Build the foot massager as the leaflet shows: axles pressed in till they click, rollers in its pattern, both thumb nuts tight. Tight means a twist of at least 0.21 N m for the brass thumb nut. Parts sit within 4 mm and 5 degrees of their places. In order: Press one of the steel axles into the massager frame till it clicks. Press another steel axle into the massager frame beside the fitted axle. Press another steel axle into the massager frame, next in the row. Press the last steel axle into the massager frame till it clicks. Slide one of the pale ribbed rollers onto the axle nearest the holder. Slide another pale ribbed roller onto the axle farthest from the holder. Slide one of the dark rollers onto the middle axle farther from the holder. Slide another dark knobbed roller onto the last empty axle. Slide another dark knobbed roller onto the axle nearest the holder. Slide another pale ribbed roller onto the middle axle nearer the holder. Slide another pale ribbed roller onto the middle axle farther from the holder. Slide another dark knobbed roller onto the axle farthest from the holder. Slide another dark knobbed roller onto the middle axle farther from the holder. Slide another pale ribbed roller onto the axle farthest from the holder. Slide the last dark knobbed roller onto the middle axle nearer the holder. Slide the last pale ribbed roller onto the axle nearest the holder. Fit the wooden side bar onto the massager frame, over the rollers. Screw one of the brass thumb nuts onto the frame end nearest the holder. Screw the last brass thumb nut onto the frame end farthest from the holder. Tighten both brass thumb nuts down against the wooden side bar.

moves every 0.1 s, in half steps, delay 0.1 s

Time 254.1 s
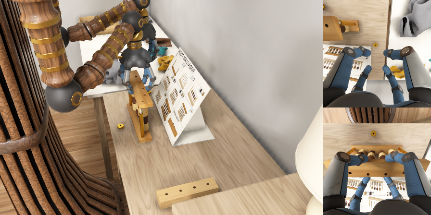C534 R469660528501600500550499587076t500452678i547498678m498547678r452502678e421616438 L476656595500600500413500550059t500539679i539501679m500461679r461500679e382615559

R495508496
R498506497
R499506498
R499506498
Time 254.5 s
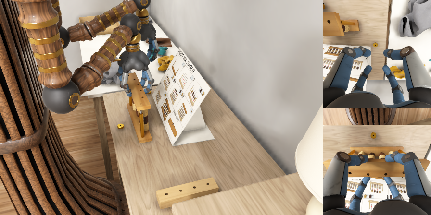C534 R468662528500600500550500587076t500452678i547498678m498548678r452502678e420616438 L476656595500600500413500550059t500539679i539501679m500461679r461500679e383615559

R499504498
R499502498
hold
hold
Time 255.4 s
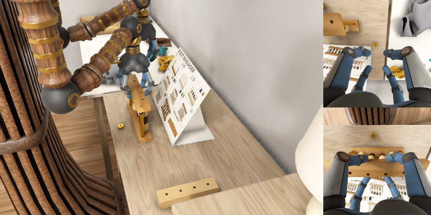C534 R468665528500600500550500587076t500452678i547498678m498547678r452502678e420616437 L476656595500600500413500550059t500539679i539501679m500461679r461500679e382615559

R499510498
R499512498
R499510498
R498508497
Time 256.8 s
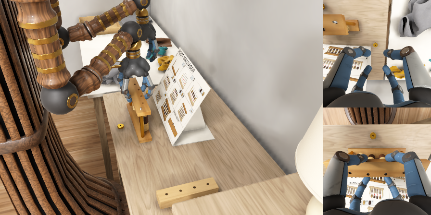C534 R468669528500600500550500587081t500449678i549497678m497550678r450503678e419616437 L476656595500600500413500550059t500539679i539501679m500461679r461500679e383615559

R498458497t500491500i509502500r492498500
R498454497t500495501m502506501
R497458499i502501501
R497474499r499499500
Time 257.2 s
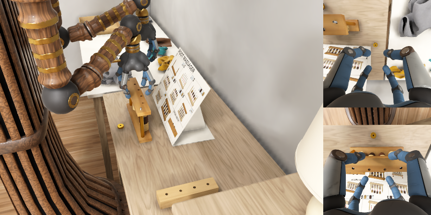C534 R468661528501600501550499587099t500440679i559499678m499558679r442501678e421616438 L476656595500600500413500550059t500539679i539501679m500461679r461500679e382615559

Rt500501500
hold
hold
R497500495500492500500t500503500i497500500m500497500r502500501
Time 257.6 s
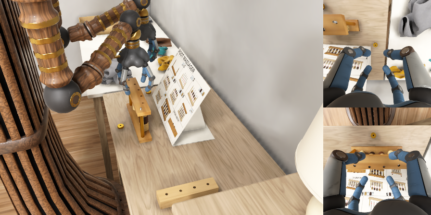C534 R468659528500600500550499587098t500441679i559500679m500559679r441500678e421616439 L476656595500600500413500550059t500539679i539501679m500461679r461500679e382615559

R492500493500484500500t500509500i491500500m500491500r507500501
R487500493499478498500t500512500i487500500m500488500r511500501
R485500490499470498500t500513500i487500500m500487500r512500500
R482500489501466497500t500513500i487500500m500487500r513500500
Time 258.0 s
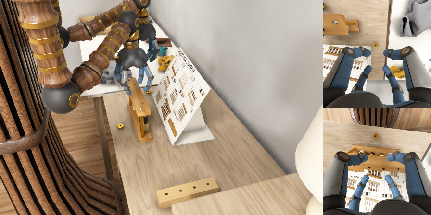C534 R466659527501600500534500594075t500454679i547500679m500548679r451500679e420616437 L476656595500600500413500550059t500539679i539501679m500461679r461500679e382615559

R483502491501466497500t500513500i487500500m500487500r513500500
R483502491499466498500t500513500i487500500m500487500r513500500
R482502489499464498500t500506499i488500499m500488499r514500499
R482500489501464497500t500506499i493500499m500494499r507500499
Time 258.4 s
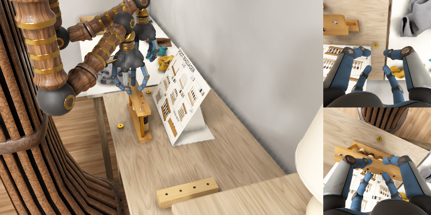C534 R463659525502600500507500600044t500469679i532500679m500532679r466500679e417616434 L476656595500600500413500550059t500539679i539501679m500461679r461500679e383615559

R482500489501466497500t500504500i496500500m500495500r506500500
R482502489499466498500t500504499i496500498m500496498r504500498
R482502489499464498500t500501500i499500500m500498500r502500500
R483502491499464498500
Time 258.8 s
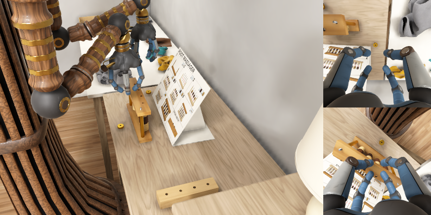C534 R460660523504600501483500599035t500473678i527500678m500527678r472500678e415616432 L476656595500600500413500550059t500539679i539501679m500461679r461500679e383615559

R483502491498466497500
R482504489498466497500
R482506489499464498500
R482510489499464498500
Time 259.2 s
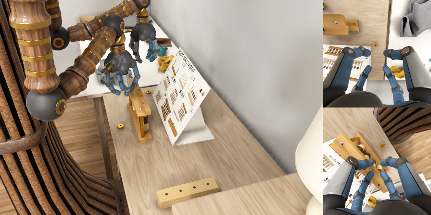C534 R456661521505600501454501589036t500472678i528500679m500528679r472500679e412615428 L476656595500600500413500550059t500539679i539501679m500461679r461500679e383615559

R482516489499466498500
R482520489498466497500
R483526491498464497500
R481536490499464498500
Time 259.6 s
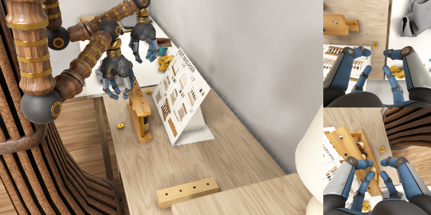C534 R452666520507600501431504572036t500472678i528500679m500528679r472500679e410615424 L476656595500600500413500550059t500539679i539501679m500461679r461500679e383615559

R482546489499466498500
R485564490498470497500
R486580492499472498500
R489588492499480498500
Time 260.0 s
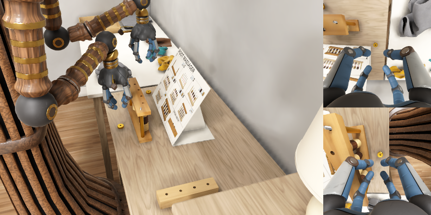C534 R449677518508600501417506556036t500472678i528500679m500528679r472500679e408614420 L476656595500600500413500550059t500539679i539501679m500461679r461500679e383615559

R493586495501488497500
R496568497
R498546497
R499524498
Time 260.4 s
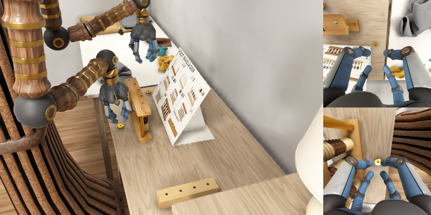C534 R448694517508600501413507548036t500472678i528500679m500528679r472500679e408614419 L476656595500600500413500550059t500539679i539501679m500461679r461500679e383615559

R499508498
hold
R499500498
hold
hold
R499500498
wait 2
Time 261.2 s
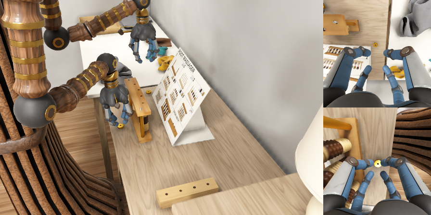C534 R448697517509600502413507549036t500472678i528500679m500528679r472500679e408614419 L476656595500600500413500550059t500539679i539501679m500461679r461500679e383615559

hold
R498516497
R497534495501500502500
R498536497
R499528498
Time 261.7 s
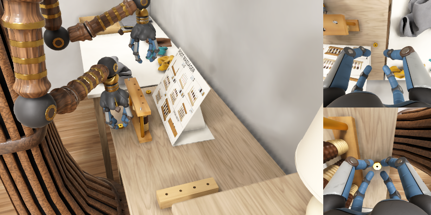C534 R448702517508600502413506549036t500472678i528500679m500528679r472500679e408614419 L476656595500600500413500550059t500539679i539501679m500461679r461500679e383615559

R497514499
hold
hold
hold
Rt500504500i495501500m500495500r505500500
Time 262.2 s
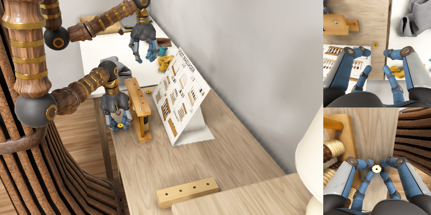C534 R448705517508600502413506549036t500472678i528499679m500528679r472500679e408614419 L476656595500600500413500550059t500539679i539501679m500461679r461500679e383615559

hold
Rt500504500i495500500m500495500r505500500
R499500498t500504501i495500500m500495500r506500500
Rt500499500i495500500m500495500r500500499
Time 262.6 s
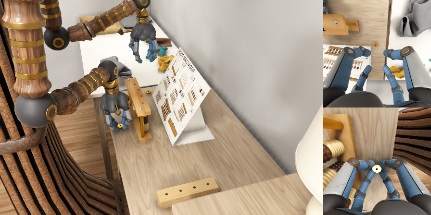C534 R448704517508600502413506549028t500476679i523500679m500523679r476500679e408614419 L476656595500600500413500550059t500539679i539501679m500461679r461500679e383615559

Rt500501499i498500499m500498499r503500498
Rt500506496i491500495m500491495r510500495
Rt500512494i485500491m500484491r518500491
Rt500515492i480500488m500480488r522500488
